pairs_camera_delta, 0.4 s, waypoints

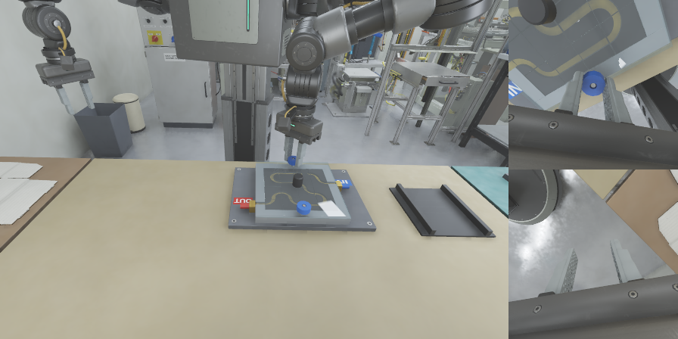R -498 -180 710, -2 82 57, -58 45 -67, 45. L 106 -29 670, -3 82 57, -70 -42 57, 27. Base. Camera 1265, 2 -82 -57

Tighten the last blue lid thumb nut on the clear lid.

R: position x=+0 y=+0 z=+0 | L: position x=+0 y=+0 z=+0 rotation rx=-1.0 ry=+37.6 rz=+26.4 grip=-10 | base forward=+0 left=+0 turn_left=+0.0
